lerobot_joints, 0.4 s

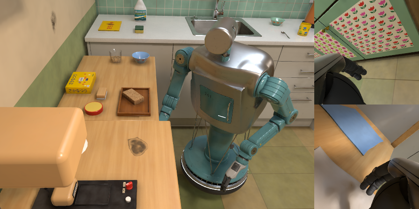R joints 24 11 -22 64 -8 -97 149, 364 -318 343, -2 -1 -100, -64 -77 2, 40, tips 15 19 125, 24 74 126, 6 74 125. L joints -28 11 -9 120 -14 -35 23, 290 220 448, 0 0 -100, -100 0 0, 96, tips 15 12 123, 21 -106 124, 4 -106 125. Torso joints 87. Camera 1169 469 1519, -61 -54 -58, -68 73 3
{"right_j1.pos": 24.5, "right_j2.pos": 10.6, "right_j3.pos": -21.7, "right_j4.pos": 64.2, "right_j5.pos": -7.9, "right_j6.pos": -96.5, "right_j7.pos": 149.5, "right_grip.pos": 42, "right_thumb_x.pos": 15.0, "right_thumb_y.pos": 19.0, "right_thumb_z.pos": 124.6, "right_index_x.pos": 23.8, "right_index_y.pos": 74.3, "right_index_z.pos": 125.7, "right_middle_x.pos": 6.3, "right_middle_y.pos": 74.3, "right_middle_z.pos": 125.5, "left_j1.pos": -28.3, "left_j2.pos": 11.1, "left_j3.pos": -8.6, "left_j4.pos": 120.3, "left_j5.pos": -14.0, "left_j6.pos": -34.6, "left_j7.pos": 23.1, "left_grip.pos": 100, "left_thumb_x.pos": 15.2, "left_thumb_y.pos": 11.9, "left_thumb_z.pos": 123.1, "left_index_x.pos": 21.2, "left_index_y.pos": -105.6, "left_index_z.pos": 124.3, "left_middle_x.pos": 4.1, "left_middle_y.pos": -106.2, "left_middle_z.pos": 125.3, "t1.pos": 86.7}

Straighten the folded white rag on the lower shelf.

{"right_j1.pos": 27.0, "right_j2.pos": 9.2, "right_j3.pos": -21.8, "right_j4.pos": 56.1, "right_j5.pos": -8.4, "right_j6.pos": -91.0, "right_j7.pos": 150.3, "right_grip.pos": 42, "right_thumb_x.pos": 14.9, "right_thumb_y.pos": 19.3, "right_thumb_z.pos": 124.6, "right_index_x.pos": 23.8, "right_index_y.pos": 74.2, "right_index_z.pos": 125.7, "right_middle_x.pos": 6.3, "right_middle_y.pos": 74.4, "right_middle_z.pos": 125.4, "left_j1.pos": -28.3, "left_j2.pos": 11.1, "left_j3.pos": -8.6, "left_j4.pos": 120.3, "left_j5.pos": -14.0, "left_j6.pos": -34.6, "left_j7.pos": 23.1, "left_grip.pos": 100, "left_thumb_x.pos": 15.2, "left_thumb_y.pos": 11.9, "left_thumb_z.pos": 123.1, "left_index_x.pos": 21.2, "left_index_y.pos": -105.6, "left_index_z.pos": 124.3, "left_middle_x.pos": 4.1, "left_middle_y.pos": -106.1, "left_middle_z.pos": 125.3, "t1.pos": 86.7}
